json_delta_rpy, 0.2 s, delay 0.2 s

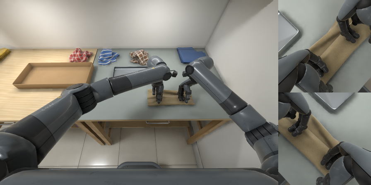R 491 -263 44, -69 0 -72, 71 19 -68, 29, tips 17 24 123, 26 70 125, 6 69 125, -13 40 67. L 488 -116 44, -69 0 -72, -71 19 68, 29, tips 17 -24 123, 26 -70 125, 6 -69 125, -13 -40 67. Base. Head 0 54. Camera 122 0 629, 58 0 -81, 0 -100 0

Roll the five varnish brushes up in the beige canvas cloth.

{"right": {"position": {"x": 6.2, "y": -0.1, "z": 0.3}, "grip": 0.32, "middle": {"middle_x": 0.0, "middle_y": 1.2, "middle_z": 0.3}}, "left": {"position": {"x": 6.3, "y": 0.1, "z": -0.4}, "rotation": {"roll": 0.0, "pitch": -0.2, "yaw": 0.0}, "grip": 0.32, "middle": {"middle_x": 0.0, "middle_y": -1.1, "middle_z": -0.4}}}
